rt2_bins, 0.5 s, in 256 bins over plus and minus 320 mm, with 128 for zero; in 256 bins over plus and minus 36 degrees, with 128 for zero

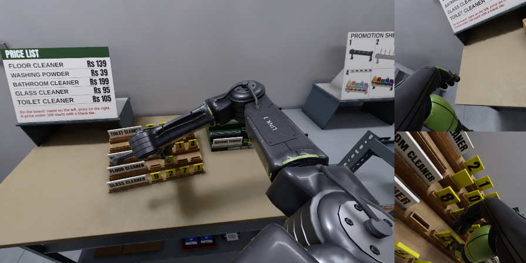R 505 -203 85, -7 -34 -94, 93 -36 6, 17, tips 15 31 124, 24 63 125, 7 63 126, -10 40 66, -21 39 59. L 450 277 335, 0 0 -100, -100 0 0, 96, tips 15 12 123, 21 -106 124, 4 -106 125, -13 -107 122, -28 -104 102. Base. Head -36 40. Camera 92 -49 568, 62 -45 -64, -59 -81 0

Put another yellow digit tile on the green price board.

0 128 128 124 128 128 128 242 128 130 128 128 125 128 128 125 128 128 128 128 128 128 128 128 128 128 128 128 128 0 128 128 128 128 128 128 128 128 128 128 128 128 128 128 128 128 128 128 128 128
